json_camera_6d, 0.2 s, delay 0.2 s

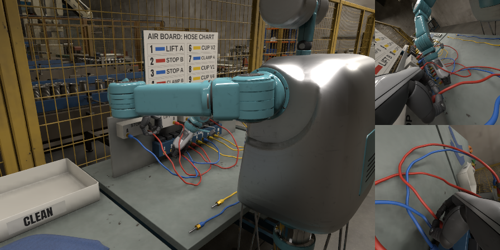R -39 138 1194, -17 72 67, -70 39 -60, 0, tips 18 37 106, 20 53 108, 6 44 72. L -140 44 1060, -1 95 31, -72 21 -66, 0, tips 18 -37 106, 19 -52 107, 6 -43 72. Base. Camera 541, 0 -95 -30
{"right": {"position": [-0.039, 0.138, 1.194], "rotation": [0.692, 0.571, -0.441, -0.701, 0.389, -0.598], "gripper": 0.000, "thumb": [0.018, 0.037, 0.106], "index": [0.020, 0.053, 0.108], "middle": [0.006, 0.044, 0.072]}, "left": {"position": [-0.140, 0.044, 1.060], "rotation": [0.698, 0.232, -0.678, -0.716, 0.212, -0.665], "gripper": 0.000, "thumb": [0.018, -0.037, 0.106], "index": [0.019, -0.052, 0.107], "middle": [0.006, -0.043, 0.072]}, "base": [0.000, 0.000, 0.000]}

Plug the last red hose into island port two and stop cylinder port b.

{"right": {"position": [-0.053, 0.134, 1.209], "rotation": [0.691, 0.573, -0.440, -0.702, 0.388, -0.597], "gripper": 0.000, "thumb": [0.021, 0.057, 0.093], "index": [0.023, 0.034, 0.094], "middle": [0.006, 0.044, 0.067]}, "left": {"position": [-0.151, 0.040, 1.071], "rotation": [0.698, 0.232, -0.677, -0.716, 0.212, -0.665], "gripper": 0.000, "thumb": [0.021, -0.057, 0.093], "index": [0.023, -0.034, 0.095], "middle": [0.006, -0.043, 0.067]}, "base": [0.000, 0.000, 0.000]}
